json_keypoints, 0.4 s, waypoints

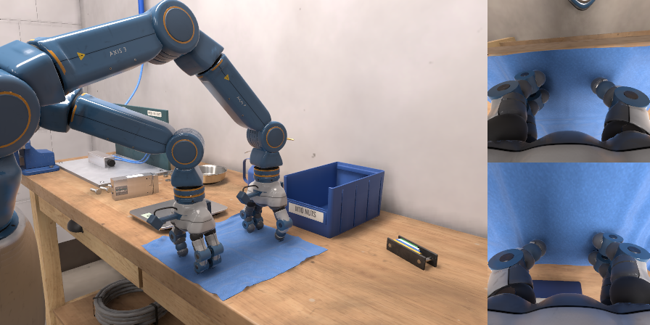R 408 -559 23, -1 -1 -100, 72 70 -1, 58, tips 0 -41 116, 16 39 118, -15 40 118. L 262 -409 23, 1 -3 -100, 72 69 -1, 58, tips 0 41 116, 15 -39 118, -15 -39 118. Camera -481 -541 385, 97 4 -23, 4 -100 0
{"right": {"points": [408.3, -557.4, 143.3, 379.6, -586.0, 23.8, 435.7, -531.7, 22.8], "thumb": [0.0, -41.2, 116.0], "index": [15.6, 39.4, 117.5], "middle": [-14.7, 39.5, 117.6]}, "left": {"points": [260.1, -405.5, 142.9, 289.9, -382.2, 22.5, 233.9, -436.1, 23.3], "thumb": [0.0, 41.0, 115.8], "index": [15.1, -39.2, 117.5], "middle": [-15.1, -39.4, 117.5]}}

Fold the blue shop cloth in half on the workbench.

{"right": {"points": [409.7, -556.3, 138.9, 382.6, -583.5, 19.9, 433.3, -534.4, 18.1], "thumb": [0.0, -38.2, 115.5], "index": [15.6, 36.9, 117.0], "middle": [-15.7, 35.9, 117.1]}, "left": {"points": [259.9, -405.7, 138.0, 283.8, -387.5, 17.7, 238.5, -431.0, 18.5], "thumb": [0.0, 31.0, 113.8], "index": [15.0, -31.2, 115.9], "middle": [-15.1, -30.9, 116.0]}}
